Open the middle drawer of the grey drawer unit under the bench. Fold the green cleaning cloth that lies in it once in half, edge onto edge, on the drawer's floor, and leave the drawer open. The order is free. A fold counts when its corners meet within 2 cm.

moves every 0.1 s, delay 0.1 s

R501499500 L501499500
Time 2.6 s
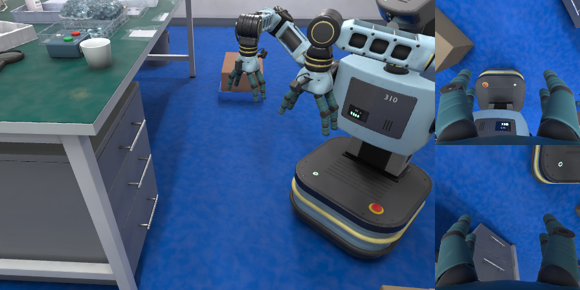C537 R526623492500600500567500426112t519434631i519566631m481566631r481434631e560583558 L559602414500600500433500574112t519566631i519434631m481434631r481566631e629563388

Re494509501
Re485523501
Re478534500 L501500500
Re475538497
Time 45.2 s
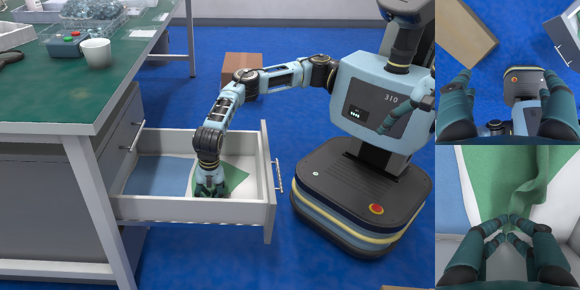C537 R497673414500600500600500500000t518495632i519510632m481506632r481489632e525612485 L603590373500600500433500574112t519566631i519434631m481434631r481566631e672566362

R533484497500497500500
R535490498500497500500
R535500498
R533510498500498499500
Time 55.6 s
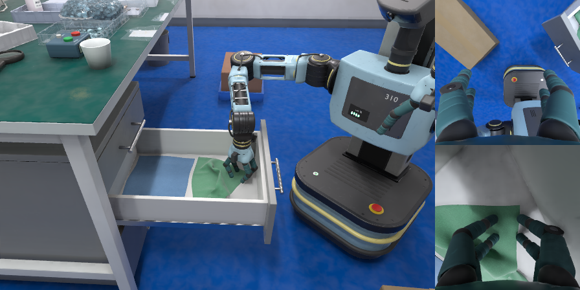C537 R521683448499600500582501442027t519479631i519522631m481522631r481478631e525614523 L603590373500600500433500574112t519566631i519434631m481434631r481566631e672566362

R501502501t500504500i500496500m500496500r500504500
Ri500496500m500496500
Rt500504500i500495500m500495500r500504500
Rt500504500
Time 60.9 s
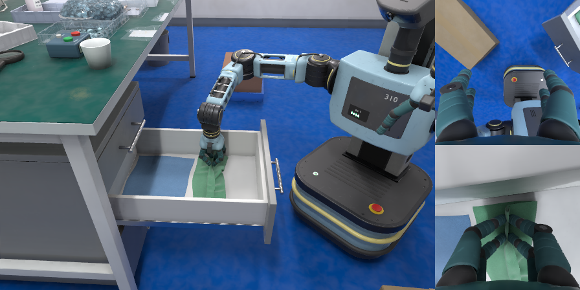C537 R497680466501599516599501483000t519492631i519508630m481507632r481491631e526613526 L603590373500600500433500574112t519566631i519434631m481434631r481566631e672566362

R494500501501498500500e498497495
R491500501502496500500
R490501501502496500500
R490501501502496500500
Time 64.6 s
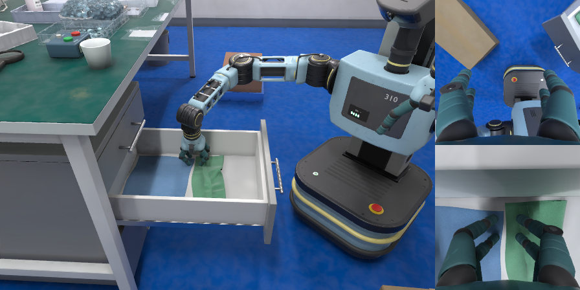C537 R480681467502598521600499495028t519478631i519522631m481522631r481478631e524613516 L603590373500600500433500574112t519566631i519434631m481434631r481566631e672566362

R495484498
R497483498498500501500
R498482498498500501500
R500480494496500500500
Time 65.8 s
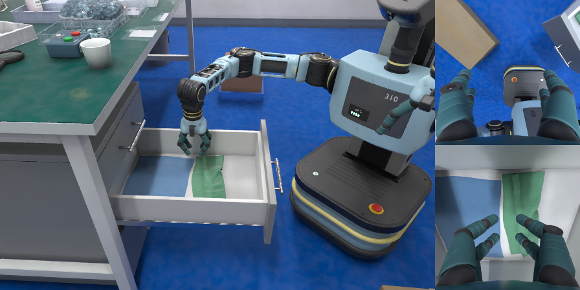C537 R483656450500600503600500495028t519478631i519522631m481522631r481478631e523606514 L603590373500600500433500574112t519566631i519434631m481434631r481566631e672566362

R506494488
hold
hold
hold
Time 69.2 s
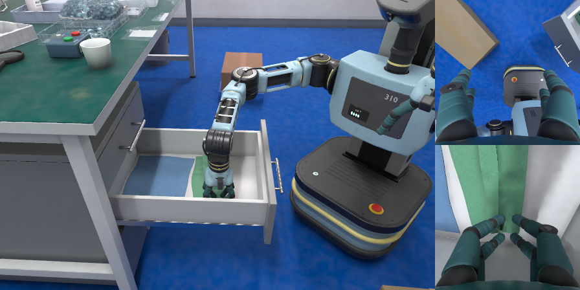C537 R502678414498600500600502509008t518490631i519514631m481512631r481488631e525614487 L603590373500600500433500574112t519566631i519434631m481434631r481566631e672566362

R501509500t500505500i500496500m500495500r500505500
R500508500i500496500m500495500r500505500
R500507500t500506500i500496500m500495500r500505500
R501505501i500496501m500494500r500505500
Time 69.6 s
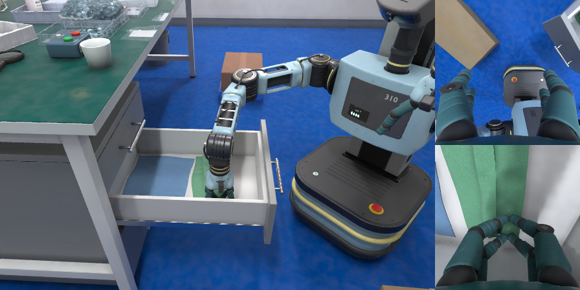C537 R502681414498600500600502509000t518495631i519510631m481507632r481493631e525615486 L603590373500600500433500574112t519566631i519434631m481434631r481566631e672566362

R501504501i500495500m500493499r500506499
Ri500494500r500507499
Ri500492499
Ri500491499
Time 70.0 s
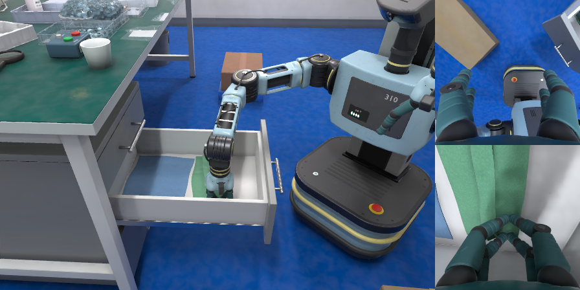C537 R502682414498600500600502509000t518497633i519509633m481506633r481494633e525616487 L603590373500600500433500574112t519566631i519434631m481434631r481566631e672566362

R500500500t500505498i500493497m500492497r500508497
Rt500509496i500488494m500487494r500513494
Rt500512494i500484491m500482491r500518491
Rt500512493i500483491m500481490r500519490
hold
R500501500
Rt500511495
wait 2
Rt500509495i500486493m500484492r500515492
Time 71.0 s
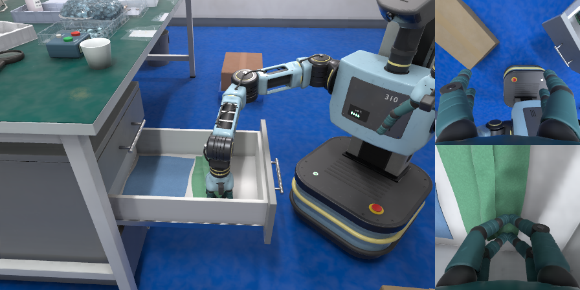C537 R502682414498600500600502509000t518497632i519508632m481505633r481495633e525616486 L603590373500600500433500574112t519566631i519434631m481434631r481566631e672566362

R498501500t500497498i500497496m500498496r500502496
R496501500t500485499i500510498m500512498r500488498
R495500500t500482500i500515500m500517499r500483499
R495499500t500485500m500518499r500482499
R496499500i500509500m500516499r500486499
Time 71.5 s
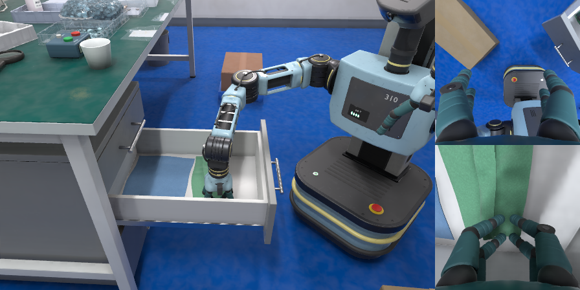C537 R501683414498600500600502509013t518485631i519514631m481513631r481487631e525616486 L603590373500600500433500574112t519566631i519434631m481434631r481566631e672566362

R496500500m500511499r500495500
R496500500m500502500
R495500500m500497501r500502501
R495500500t500502499i500496499m500497500r500503499
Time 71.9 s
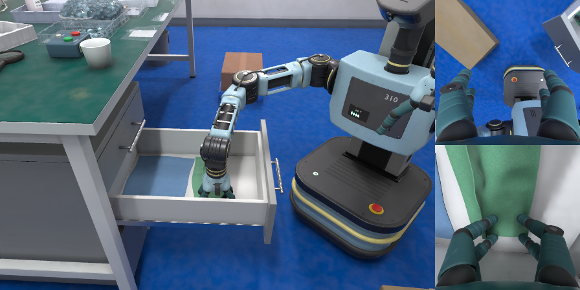C537 R499683413498600500600502509030t519477631i519523631m481527630r481476631e525616485 L603590373500600500433500574112t519566631i519434631m481434631r481566631e672566362

Rt500506499i500490498m500493499r500508498
R498500500t500509498i500486496m500489497r500512496
Ri500489497r500510497
R500500500i500495499m500495499r500504499
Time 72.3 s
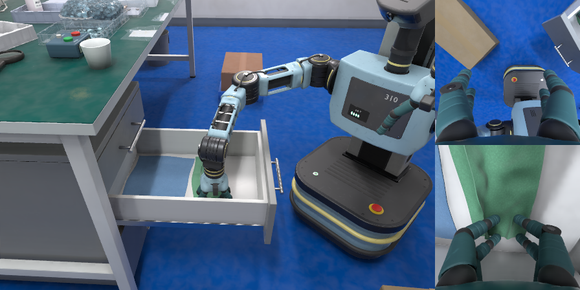C537 R498683413498600500600502509016t519483630i519515629m481520630r481482629e525617485 L603590373500600500433500574112t519566631i519434631m481434631r481566631e672566362

Rt500492502i500512503m500506502r500491503
Rm500508503
hold
Ri500505501
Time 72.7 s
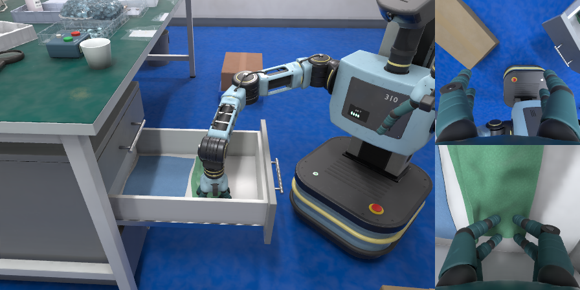C537 R498683413498600500600502509022t519480631i519518630m481519630r481481630e525617484 L603590373500600500433500574112t519566631i519434631m481434631r481566631e672566362

Rm500504501r500497501
Rm500504501
Rm500504501r500497500
Rm500504501r500498500
Ri500502501m500505501
R500498500
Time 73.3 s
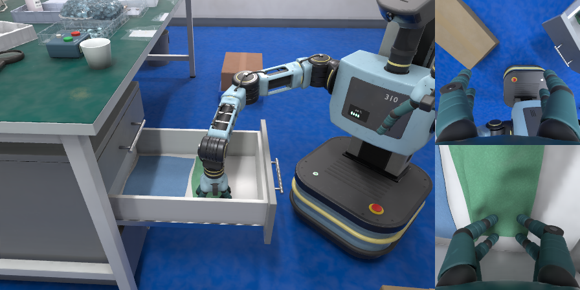C537 R498683413498600500600502509029t519477631i519523631m481522631r481476631e525617484 L603590373500600500433500574112t519566631i519434631m481434631r481566631e672566362

R500493500i500501500
R500485501m500503501
R500474503m500500501r500501500
R497467508501501500500m500498500
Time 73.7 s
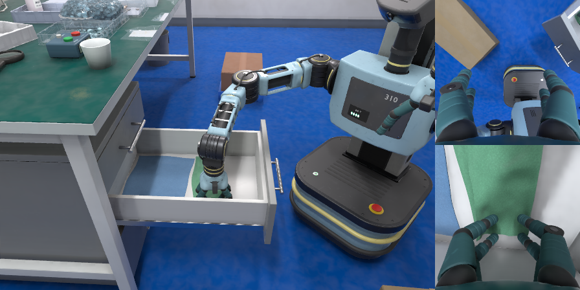C537 R498680413498600500600502509030t519477631i519524631m481526632r481476631e525616485 L603590373500600500433500574112t519566631i519434631m481434631r481566631e672566362

R491464518501503500500i500499500m500497499
R485464529500505499500
R480467537500506499500
R479470541500506499500
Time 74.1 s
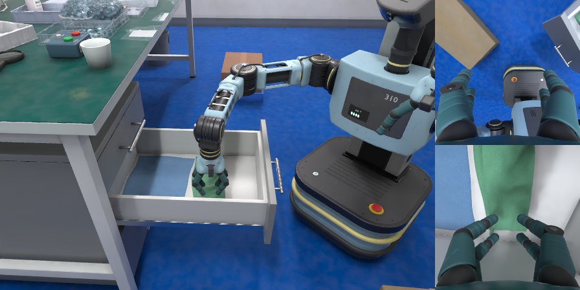C537 R495668420498600500600502505029t519477631i519523631m481523631r481477631e524611490 L603590373500600500433500574112t519566631i519434631m481434631r481566631e672566362

R479472541501506499500e497488528
R480475537501506499500e499490525
R484480531501505499500e500490519
R488485523500504499500
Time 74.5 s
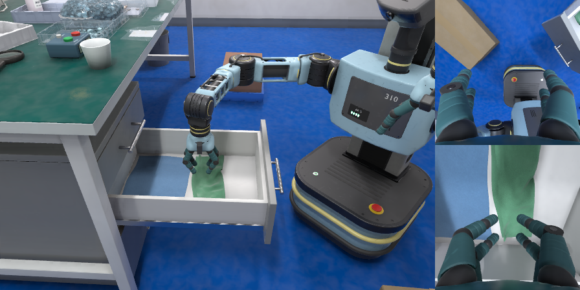C537 R487658435500600500600501497029t519477631i519523631m481523631r481477631e522607502 L603590373500600500433500574112t519566631i519434631m481434631r481566631e672566362

R493490515
R496494509
hold
hold
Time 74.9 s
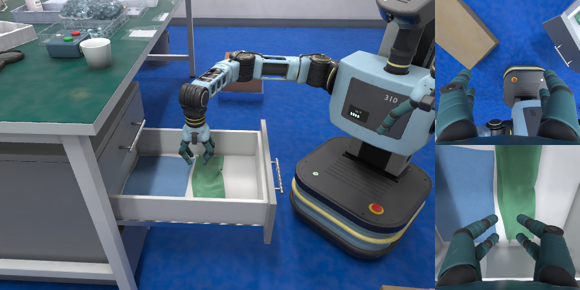C537 R485656438500600500600500495029t519477631i519523631m481523631r481477631e523606505 L603590373500600500433500574112t519566631i519434631m481434631r481566631e672566363

hold
R501501490
R502503480500501500500
R503506466
R504510458
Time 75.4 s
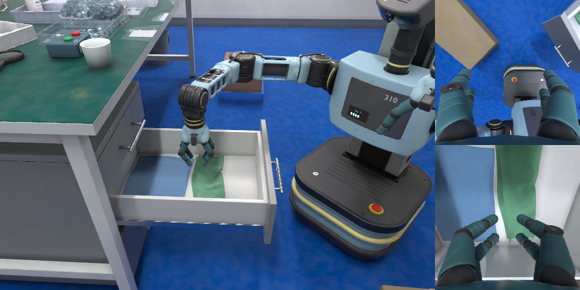C537 R485656436500600500600500495029t519477631i519523631m481523631r481477631e523606502 L603590373500600500433500574112t519566631i519434631m481434631r481566631e672566363

R505516455
R505522457500500501500
R504522464
R503520472
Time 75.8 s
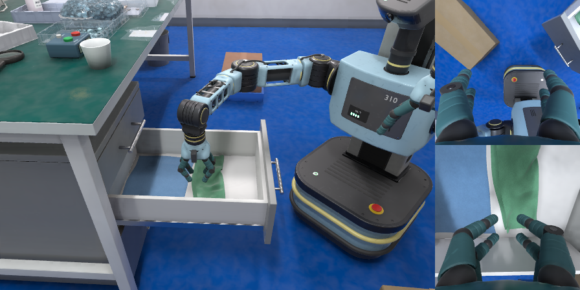C537 R486661421501600501600499495029t519477631i519523631m481523631r481477631e524608487 L603590373500600500433500574112t519566631i519434631m481434631r481566631e672566363

R502513482
R501508490
R501503496
hold
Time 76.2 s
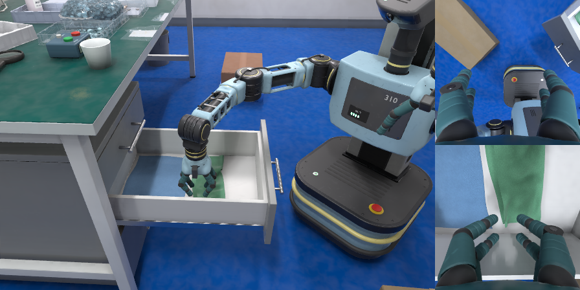C537 R486667414500600501600500495029t519477631i519523631m481523631r481477631e527610478 L603590373500600500433500574112t519566631i519434631m481434631r481566631e672566363

hold
hold
R507502500
R514504498
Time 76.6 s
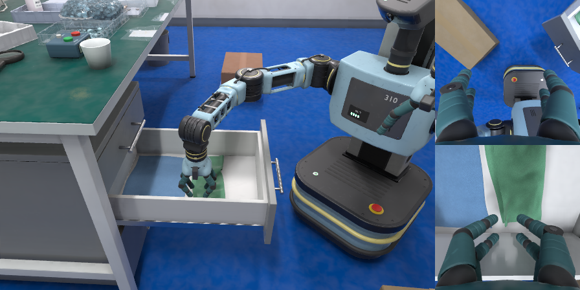C537 R487667413500600500600500495029t519477631i519523631m481523631r481477631e527611478 L603590373500600500433500574112t519566631i519434631m481434631r481566631e672566363

R522509497
R526514496
R523521496
R518526497e500509502
